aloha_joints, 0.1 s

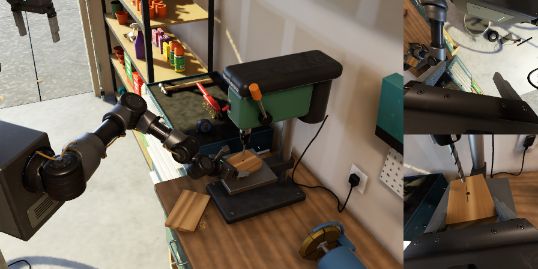R joints 90 -8 118 103 16 -58 54, 606 -588 192, 78 -43 -46, -49 -87 0, 88. L joints 161 -6 -115 56 38 115 -81, 313 -47 745, 0 0 -100, 0 100 0, 110. Torso joints 880. Camera -540 -912 1187, 75 31 -58, 38 -92 0
[2.804, -0.098, -2.015, 0.978, 0.655, 2.010, -1.422, 1.00, 1.568, -0.139, 2.059, 1.803, 0.286, -1.014, 0.937, 0.80, 0.880]

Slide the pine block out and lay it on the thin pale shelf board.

[2.806, -0.097, -2.015, 0.982, 0.656, 2.008, -1.420, 1.00, 1.538, -0.184, 2.027, 1.882, 0.287, -1.076, 0.980, 0.71, 0.880]
